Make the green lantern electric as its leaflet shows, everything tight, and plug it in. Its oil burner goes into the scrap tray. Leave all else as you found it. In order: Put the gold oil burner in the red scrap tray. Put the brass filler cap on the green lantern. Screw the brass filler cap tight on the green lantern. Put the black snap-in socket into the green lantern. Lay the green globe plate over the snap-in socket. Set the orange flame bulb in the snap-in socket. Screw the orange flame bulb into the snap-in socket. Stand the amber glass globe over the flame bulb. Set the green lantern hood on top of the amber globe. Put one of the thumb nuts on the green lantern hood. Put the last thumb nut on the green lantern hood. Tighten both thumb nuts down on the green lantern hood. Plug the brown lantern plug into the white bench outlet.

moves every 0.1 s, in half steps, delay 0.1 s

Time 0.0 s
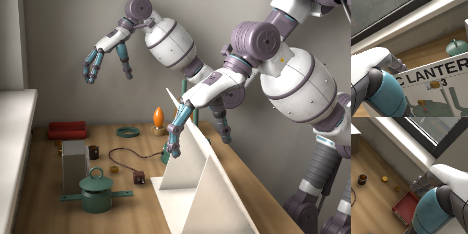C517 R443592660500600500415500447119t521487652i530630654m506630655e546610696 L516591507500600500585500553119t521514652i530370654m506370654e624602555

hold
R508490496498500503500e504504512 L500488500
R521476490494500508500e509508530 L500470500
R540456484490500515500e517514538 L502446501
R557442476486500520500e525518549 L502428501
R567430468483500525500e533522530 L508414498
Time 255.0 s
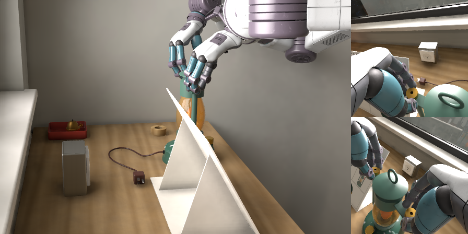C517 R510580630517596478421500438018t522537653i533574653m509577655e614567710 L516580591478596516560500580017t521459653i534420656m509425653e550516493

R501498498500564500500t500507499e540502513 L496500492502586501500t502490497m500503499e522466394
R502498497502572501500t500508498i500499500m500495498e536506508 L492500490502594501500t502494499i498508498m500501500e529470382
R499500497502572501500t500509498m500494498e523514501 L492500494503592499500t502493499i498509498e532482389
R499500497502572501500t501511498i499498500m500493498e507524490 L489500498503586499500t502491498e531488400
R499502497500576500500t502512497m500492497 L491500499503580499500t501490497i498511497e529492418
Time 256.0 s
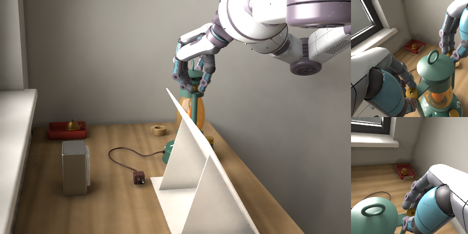C517 R509579630485596476415500552015t520539653i533571653m510578656e615579702 L514580590509597524593500464013t521458652i534420656m509430651e561505457

Lt502493498i499510497
Rt501509498i500499499m498489495 L501502503501500498500t501490497i498511497
Lt501489496m501496502
Ri500499500
Lt502490497
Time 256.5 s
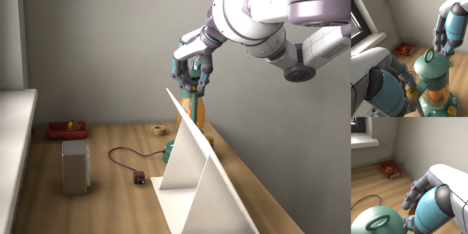C517 R509579630481596479425499566012t522541652i533570652m509578656e610582697 L514580590512596524589500455014t521459653i534420656m508429652e561505455

R503502499t500504499m500494498 Lt501494498i499506498m500498501
Rt500501500m500499500 Lt500499500i500501500m499500500
R502502501501484498500t500499500i500501499m500501500 L503502499500490500500t500501500i500499500m500499500
R502502501501450498500t500499500 L504502498500470500500
R502502504501422498500t500499500i500502500m500501500 L506502499500450500500t500501500i500499500m500498501e490514518
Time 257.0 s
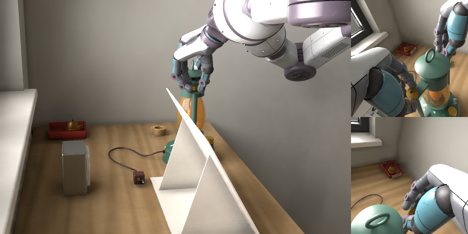C517 R509579629483596478420499560014t523540653i533570652m509579656e611581698 L514580590511596525591500459016t521460653i535418656m508429651e561505455

R503500507498414499500t499498500i500502501m500501500 L506500502500438500500m500498501e486512531
R503500507497416501500t498494500i500505501m500505500 L508500503500430500500t500505500i499497499m500494501e479512549
R499498504497420501500t497490500i501510501m500507499 L508500503499424502500t500508500i499495498m500487502e474512567
R499500502497424501500t497489500i501510501m500505499e511466522 L507502505497418501500t500507501i499496499m500489502e469512585
R498498503497426501500t499495500i500508501m500502499e496478509 L505500506497414501500i500499500m501491503e467512601
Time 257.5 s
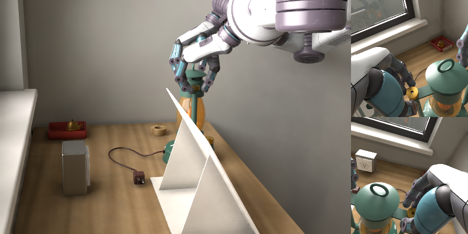C517 R511580630502597474400501493028t522533653i534578653m509585655e621568712 L516580590496596528599500516029t521466653i534414654m508420652e557509464

R498500503497428501500t500500501 L504500508497408501500i500501500e467518616
R498500503497426501500i500502501m500499500 L506500509497402501500i500502500m500499501e471530625
R497496501496438499500 L508500510497418501500e479530609
R497496501496464499500t500501500i500501500 L504498505494454501500e491516566
L500498500494484501500
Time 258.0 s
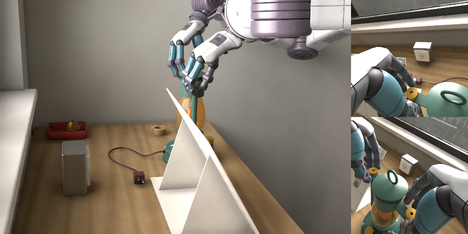C517 R511580631516596478420500440034t521531654i534584655m509585655e616565712 L516580592479596519563499578033t521468653i534415655m509415655e551515489

hold
hold
L500502500500500500500
hold
hold
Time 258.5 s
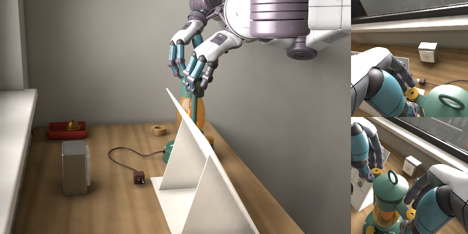C517 R511579630517596478421499438033t521531653i533585654m509585655e615565711 L516580592478596516560500580033t521469653i534415655m509415655e550516492

Re498520489
R501500498502500501500e495544472 L501498498
R501502498e491558460
Re489560456
Re487558452
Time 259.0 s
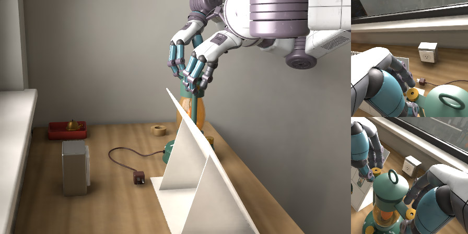C517 R511579630516596478421499438033t521531653i533585654m509585655e614572706 L516580591478596516560500580033t521469653i534415655m509415655e550516492

Re485558451
Re484554448
R501502498501500498500e486544457
Re491522474
hold
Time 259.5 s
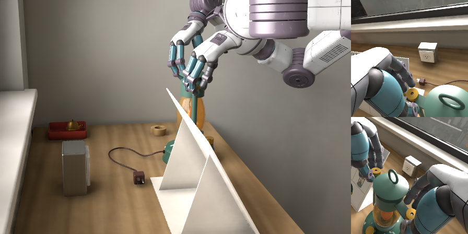C517 R511580630517596478421499439033t521531653i533585654m509585655e611586694 L516580591478596516560500580033t521469653i534415655m509415655e550516492

R500498500
hold
hold
hold
Rt500504500i500498501m500496500 Lt501496500i500503500m500504500
Rt500507500i500495501m500493500 Lt501492500i500507500m500507500
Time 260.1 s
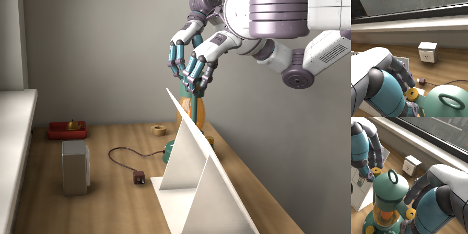C517 R511579630517596478421500438033t521531653i533585654m509585655e611587693 L516580591478596516560500580033t521468653i534415655m509415655e550516492

Rt500510500i500491500m500490500 Li500510500m500510500
Rt500505500m500494500 Lt500495500i500506500m500506500
Rt500499499i500493499m500499499 Lt500500499i500502500m500502500
Rt500505498i500499499m499497498 Lt500495499i499503499m500501499
Rt501511497i500498499m499495497 Lt501490497i499506498m500503498
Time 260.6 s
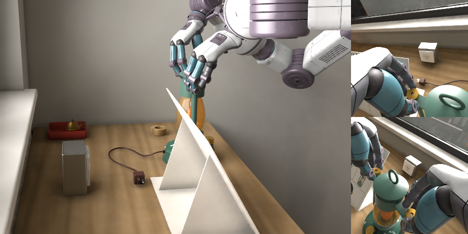C517 R511579630517596478421500438020t521536654i533574654m509578655e611586693 L516580591478596516560500580020t522462653i534421655m509424655e550516492

Rt501515497i499497499m499493498 Lt501487496i499507497m500504497
R500500500500514500500m500493498 L498500499500518500500
R500500500500540500500 L495500494500554500500t501491498i499508498m500502500e509474434
R499500497500562500500m500492497 L492498490500584500500t502494499m500501501e519464397
R501500496500572500500 L493498488501594498500t503493499i499509498m500501500e527470383
